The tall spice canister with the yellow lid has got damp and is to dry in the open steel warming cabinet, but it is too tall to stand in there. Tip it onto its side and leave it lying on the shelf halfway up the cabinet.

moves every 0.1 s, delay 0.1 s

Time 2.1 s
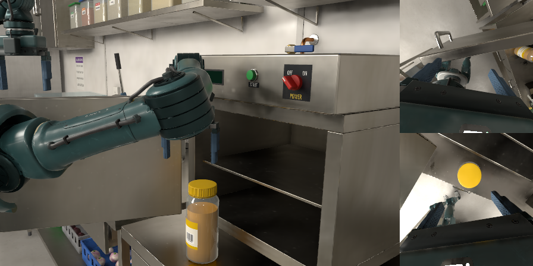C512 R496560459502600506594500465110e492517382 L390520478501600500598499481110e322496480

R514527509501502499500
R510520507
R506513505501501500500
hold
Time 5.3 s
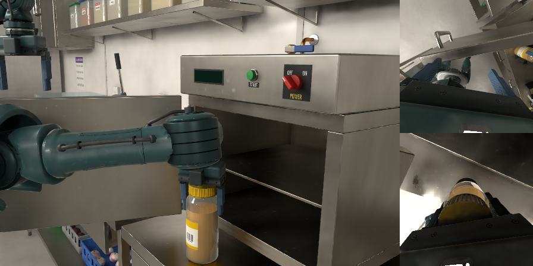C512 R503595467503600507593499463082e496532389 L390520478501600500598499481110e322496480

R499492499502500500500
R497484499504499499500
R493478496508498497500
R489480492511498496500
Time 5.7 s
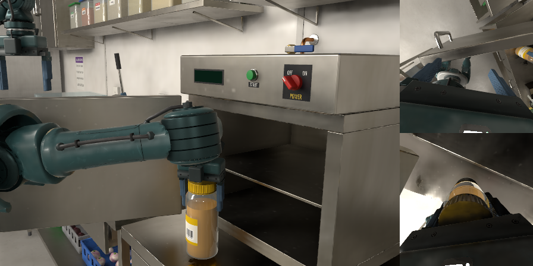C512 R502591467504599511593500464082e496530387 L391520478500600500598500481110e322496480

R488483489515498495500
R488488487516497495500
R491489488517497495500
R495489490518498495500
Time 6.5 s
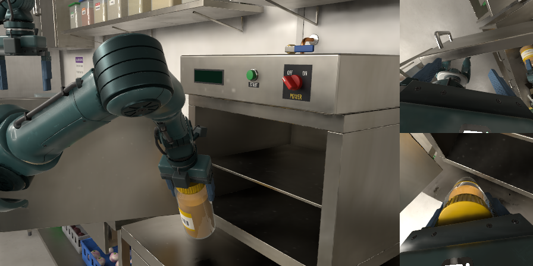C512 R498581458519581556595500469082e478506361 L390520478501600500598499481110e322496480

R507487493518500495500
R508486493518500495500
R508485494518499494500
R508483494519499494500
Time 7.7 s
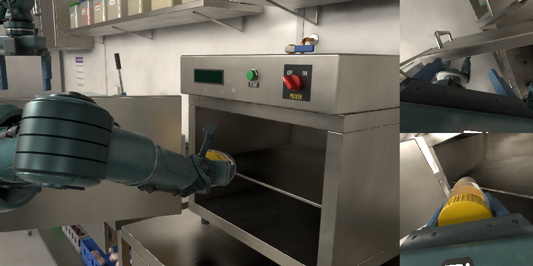C512 R509561453525520595597500475082e465522338 L391520478501600500598499481110e322496480

R499498500
hold
R501498500501499500500
R505496502504499499500
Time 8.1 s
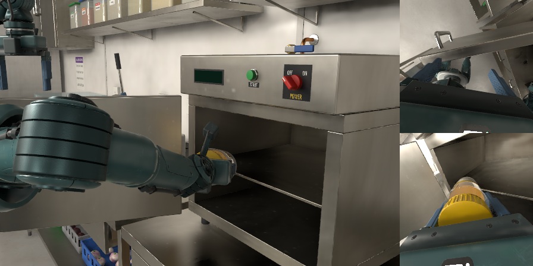C512 R509561453525519595597500474082e465522338 L390520478501600500598499481110e322496480

R511492504507499498500
R521490509510500497500
R529491514512501497500
R537494521512503497500
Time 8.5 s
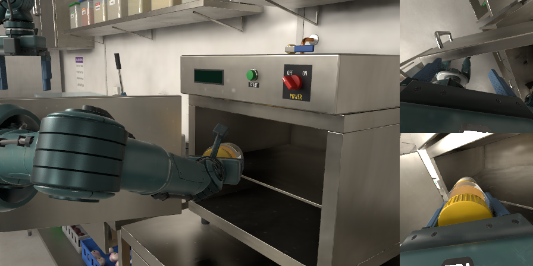C512 R515558455524509597597500476082e468525339 L390520478501600500598499481110e322496480

R542499526510504497500
R540501533508504498500
R536503538506504498500
R530503543
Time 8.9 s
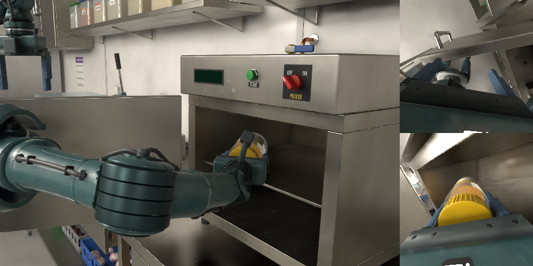C512 R532557467529495596596500471082e480539349 L391520478501600500598499481110e322496480

R526504545502502499500
R521505544
R517504541
R513504536
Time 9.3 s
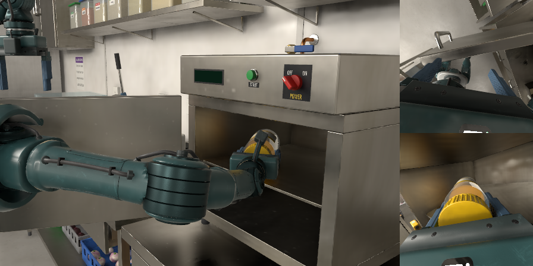C512 R543560485531492595595500469082e491544367 L391520478501600500598499481110e322496480

R510504529
R507504521
R505502515
R502501508
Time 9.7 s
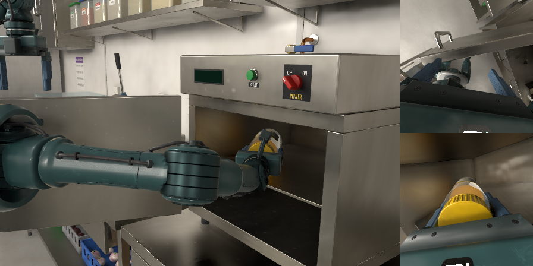C512 R548561498531492595595500469082e496544383 L391520478501600500598499481110e322496480

hold
hold
hold
R500502500
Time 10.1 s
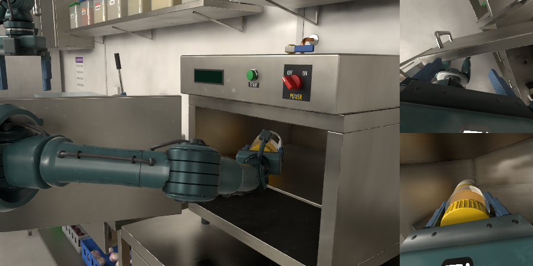C512 R548561498531491595595500468082e496544383 L390520478501600500598499481110e322496480

R500503500
R500504500
R500504500
R500503500
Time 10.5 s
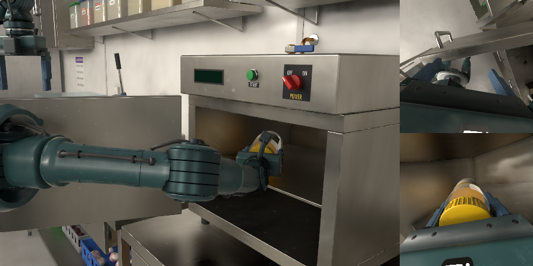C512 R548563498531492595595500468082e496544384 L390520478501600500598499481110e322496480

R500503500
R500504500
R500504500
R500499500
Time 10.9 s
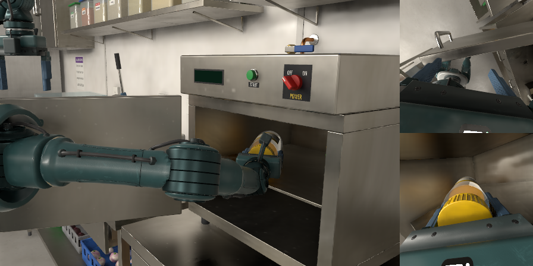C512 R548564498531492595595500469082e496544384 L390520478501600500598499481110e322496480

hold
hold
R500499500
hold
hold
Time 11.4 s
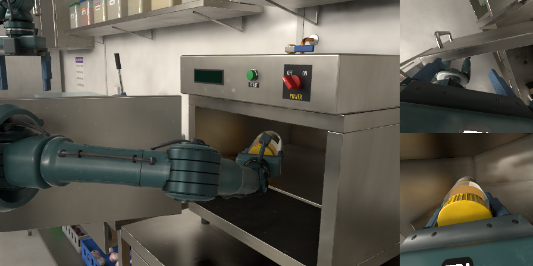C512 R548564498531492595595500468082e496544384 L390520478501600500598499481110e322496480

R500500500500500500514
R500500500500500500507
hold
hold
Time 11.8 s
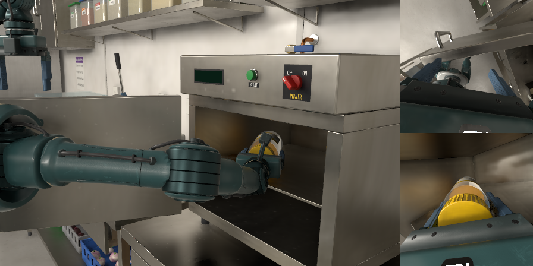C512 R548564498532492595595500468089e496544384 L390520478501600500598499481110e322496480

R500500499500500500507
R499500496
R497500492500500500511
R495500486
R494499480500500500507
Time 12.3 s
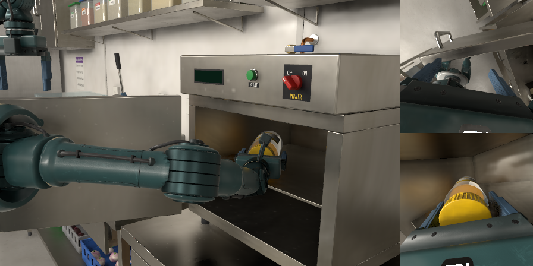C512 R547564496532492595595500468103e496544382 L390520478501600500598499481110e322496480

R492499474
R490499468
R488498463
R486497460
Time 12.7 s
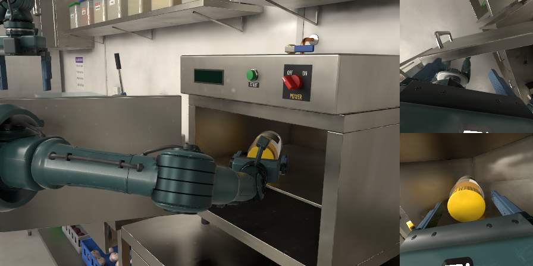C512 R544563486532492595595500468110e493543371 L390520478501600500598499481110e322496480

R486497460499499500500e481495462
R486496462498499501500
R488496467498498501500
R489495473498498501500
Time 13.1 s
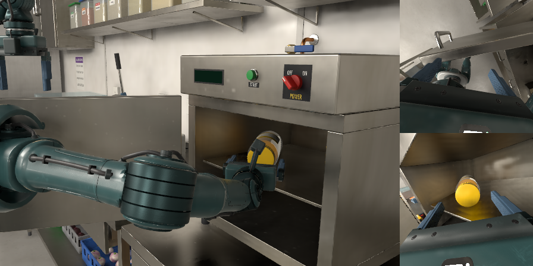C512 R538562469531494595595500469110e485541356 L390520478501600500598499481110e322497480

R492496479
R494497484499499500500
R496499491499499500500
hold
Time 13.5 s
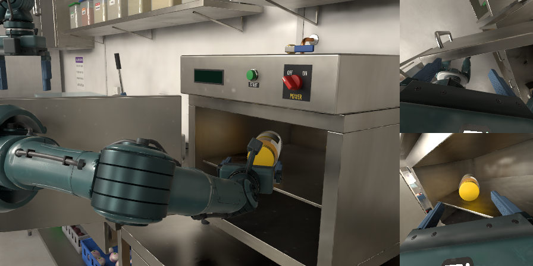C512 R534561460530496595595500470110e479535349 L390520478501600500598499481110e322497480

R500500500
hold
hold
hold
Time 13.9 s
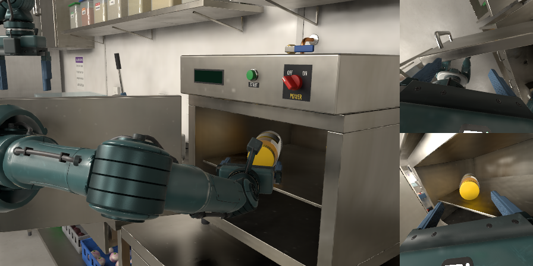C512 R534560459529497596596500471110e479534348 L390520478501600500598499481110e322497480

hold
hold
hold
hold
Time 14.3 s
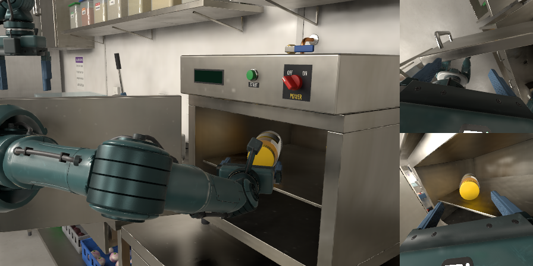C512 R534560459529497596596500471110e479534348 L390520478501600500598499481110e322497480

done
